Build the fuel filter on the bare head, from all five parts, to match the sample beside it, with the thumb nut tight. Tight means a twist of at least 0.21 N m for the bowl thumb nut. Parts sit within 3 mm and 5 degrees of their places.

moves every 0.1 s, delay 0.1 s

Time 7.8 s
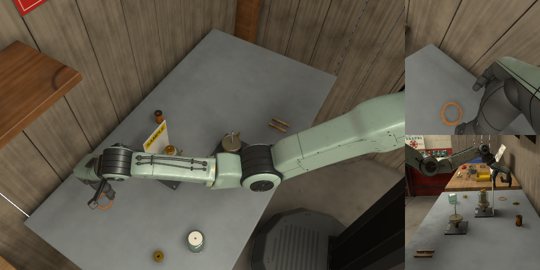C555 R419719351500600501415499552052t520508649i519605650m508552590r486549580e533674341

R500505500
hold
hold
hold
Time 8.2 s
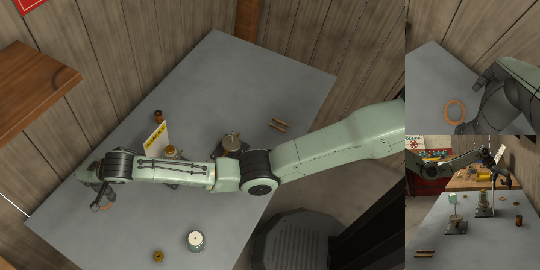C555 R419721351500600501415499552052t520508649i519605650m508552590r486549580e532676341

hold
R500505500t499501500i500498500
R500510500t499504498i500495497
R499514500t500504498i500498500
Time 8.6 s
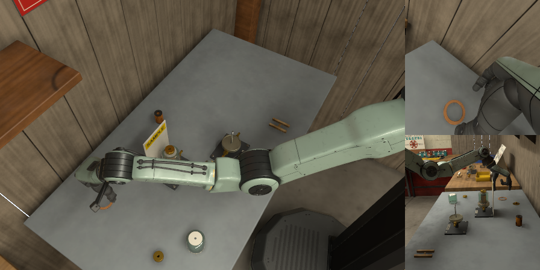C555 R419722351500600501415499552050t519508649i519603650m508552590r486549580e533676341

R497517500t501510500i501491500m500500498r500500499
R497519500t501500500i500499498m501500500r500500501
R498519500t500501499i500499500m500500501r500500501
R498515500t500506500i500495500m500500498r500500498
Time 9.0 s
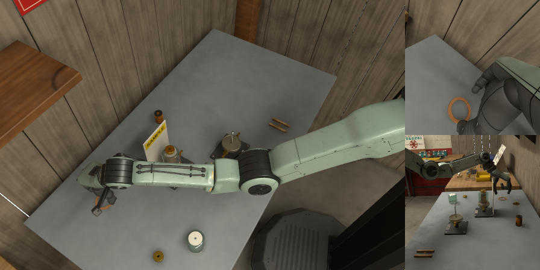C555 R418730351500600501415500552041t520514648i520597648m508552589r486549580e532676341

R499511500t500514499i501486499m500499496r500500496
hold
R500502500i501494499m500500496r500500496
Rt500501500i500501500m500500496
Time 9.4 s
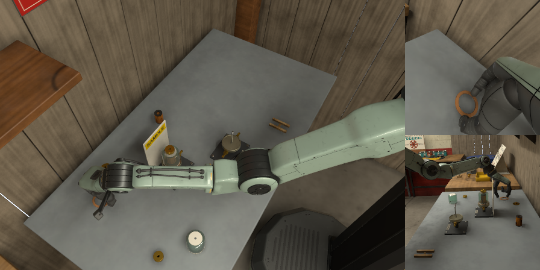C555 R417734351500600501415499552023t520526647i521585647m508552586r487549576e532675341

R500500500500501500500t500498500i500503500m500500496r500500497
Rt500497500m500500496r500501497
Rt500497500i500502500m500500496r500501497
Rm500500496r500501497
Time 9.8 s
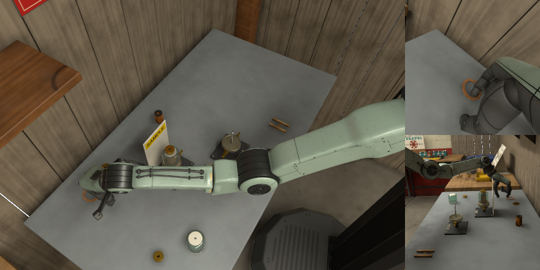C555 R417734351500600501415499553026t520525647i521588647m508552580r486549572e532675341

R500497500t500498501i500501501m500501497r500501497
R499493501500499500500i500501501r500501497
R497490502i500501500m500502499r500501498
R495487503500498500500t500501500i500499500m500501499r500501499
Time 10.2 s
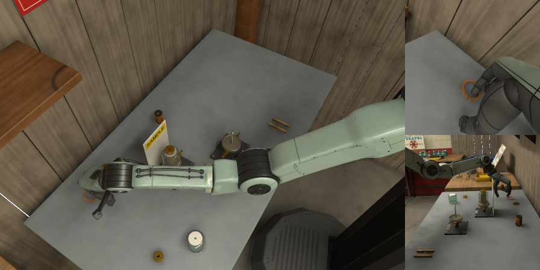C555 R417732351500600501415499552029t520523648i521589648m508553577r486551568e531674341

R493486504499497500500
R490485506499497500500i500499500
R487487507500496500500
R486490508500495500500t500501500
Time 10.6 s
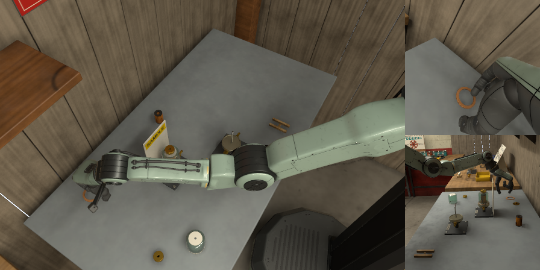C555 R413726354500600500412500548029t520523648i521588648m508554576r486551567e527669343

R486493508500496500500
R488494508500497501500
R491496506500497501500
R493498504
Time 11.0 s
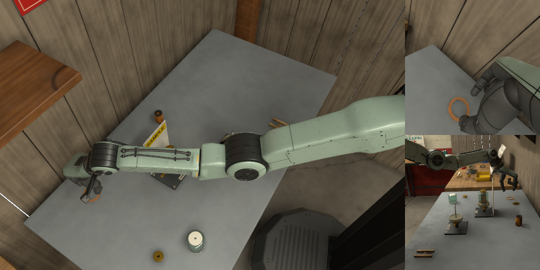C555 R408723357500600501410499543028t520524648i521588648m508554576r486551567e523661345

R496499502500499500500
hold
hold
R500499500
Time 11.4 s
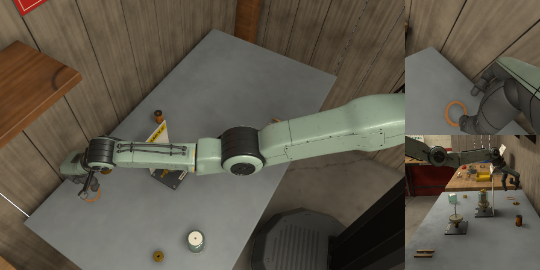C555 R406723358500600501409500541028t520524648i521588648m508554576r486551567e521659346

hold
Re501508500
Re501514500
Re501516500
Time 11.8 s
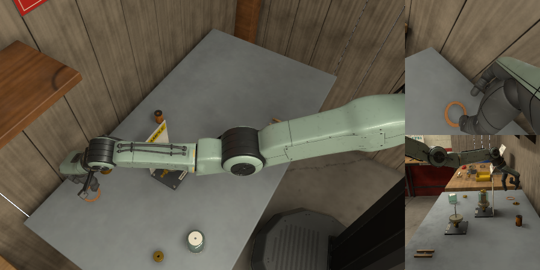C555 R406723358500600501409500542028t520524648i521588648m508554576r486551567e522662346

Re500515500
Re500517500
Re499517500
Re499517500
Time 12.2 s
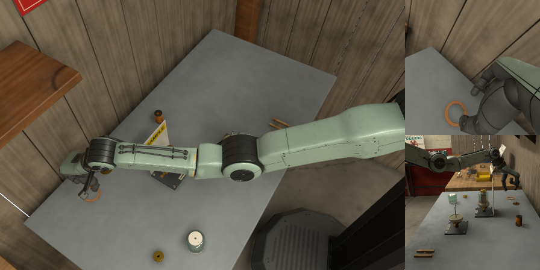C555 R406723358500600501409499542028t520524648i521588648m508554576r486551567e522670346

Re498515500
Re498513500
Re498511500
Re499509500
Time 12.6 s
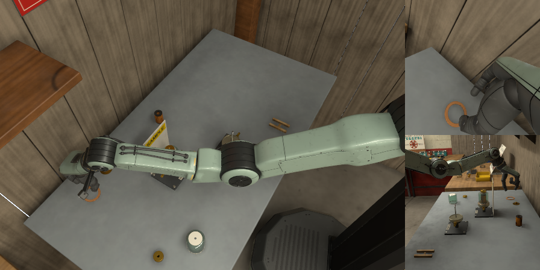C555 R406723358500600501409499542028t520524648i521588648m508554576r486551567e521676346

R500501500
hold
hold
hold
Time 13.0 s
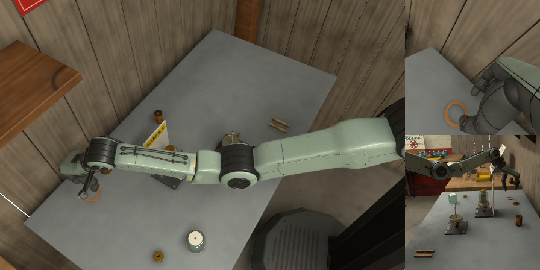C555 R406723358500600501409500542028t520524648i521588648m508554576r486551567e521677346

hold
R500501500t499489498i499509495m500499514r500497512
R500502500t500493491i500506489
R500504500t501499485i501501485
R500505500t502505484i501499492r500500503
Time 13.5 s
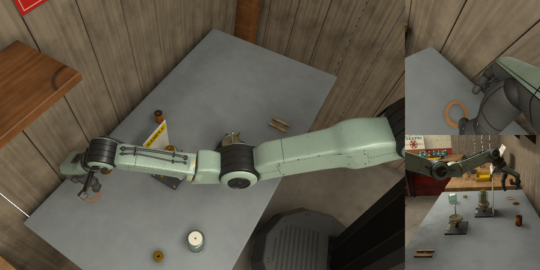C555 R406723358500600501409500542036t520518642i520593639m508552588r487548578e521677346

R501506500i501497494
R501507500
R500507500
R500507500
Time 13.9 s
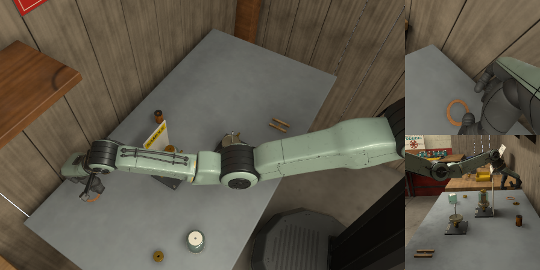C555 R406726358500600501409500542029t522523629i522589631m508553590r487548580e521678346

R500506500
R500506500
R500504500
R500503499
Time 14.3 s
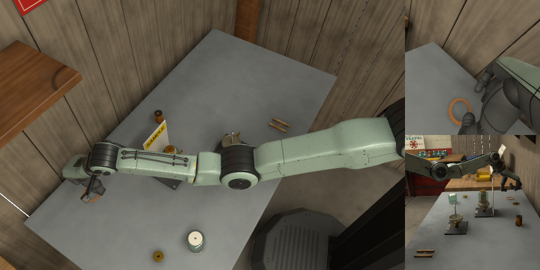C555 R406729358500600501409500542029t522523629i522589631m508553590r487548580e521678346

hold
hold
hold
R500501501t499497505i499504505
R500503501t498497505
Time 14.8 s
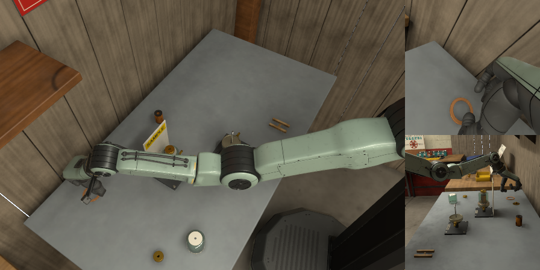C555 R406729357500600501409500542029t522523629i522589631m508553590r487548580e521678346

R500504500i499503504
R500505500t499499502
R500505500501500501500t499499501
R500503501t500499501
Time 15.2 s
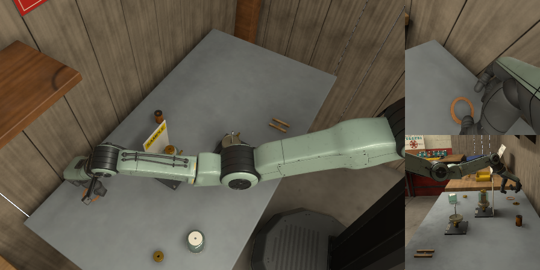C555 R406731358500600501409499542034t520519634i521593636m508553590r487548580e522679346

Rt501500500
hold
R500500500
hold
Rt499498503i499501503
R500502500
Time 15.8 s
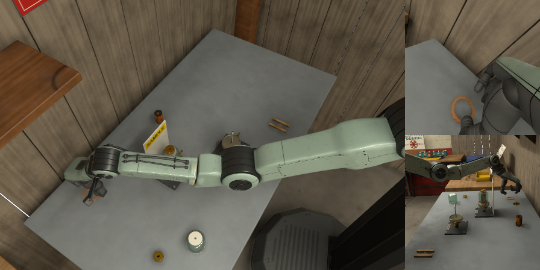C555 R406732358499600501409498542035t521519635i520594637m508553590r487548580e522679346

R501504500
R501505499
R501505499
R501505499
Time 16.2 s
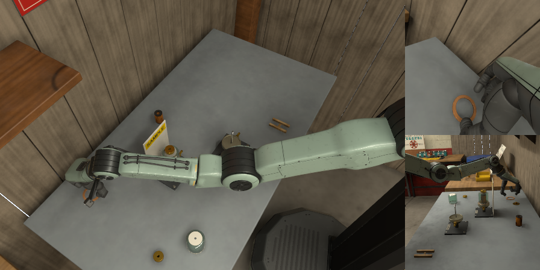C555 R406734358499600501409498542037t520518638i520595639m508553590r487548580e522680345

R501506500
R500506500
R500505500
R500504500
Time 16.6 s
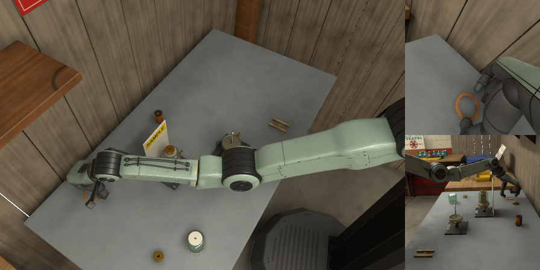C555 R406736357499600501409498542037t520518638i520595639m508553590r487548580e522680345

R500505500
R500504500
R500502500
R500501500
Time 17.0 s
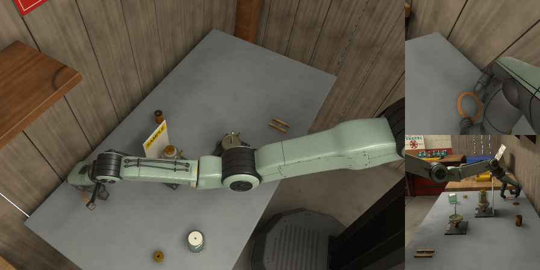C555 R406738357499600501409498542037t520518638i520595639m508553590r487548580e522680345

R500501500
R500501500
R500502500
hold
R500500500
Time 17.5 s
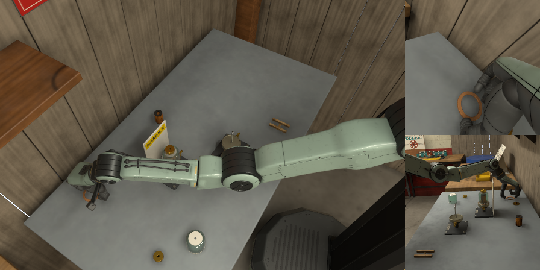C555 R406738357499600501409499542037t520517637i520595639m508553590r487548580e522680345

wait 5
Rt501502497i501499497
Rt501503497i500499499
R500501501t501507499i501494499m500500498r500500498
R500502501t501513498i502487497m500499496r500500496
R500503500t501500496i501499495m500500501r500500501
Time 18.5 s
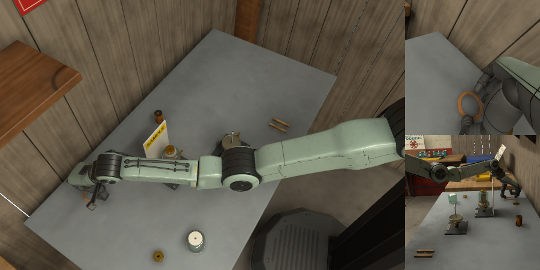C555 R406739358499600501409498542028t521524635i521589637m508553588r487548578e522680346

R500503500t500500499i500501500m500500501r500500501
R500503500i500499501m500500499r500501499
R500502500t500502499i500498499m500500496r500500497
Rr500500497
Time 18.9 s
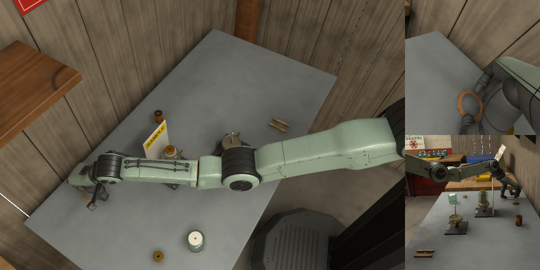C555 R406739358499600501409498542029t521523634i521590636m508552587r487549577e522680345

Rm500500498r500500498
Rm500500498
Rt500503499r500501499
Rm500500498r500501498
Rm500500498
Rm500500498r500500498
Rm500500498r500500498
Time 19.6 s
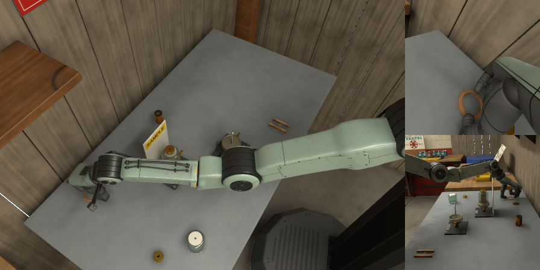C555 R406740358499600502409498542030t521522632i521590634m508553582r487550573e522680345

Rm500501497r500501497
hold
hold
Rm500500499r500500499
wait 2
R500499500
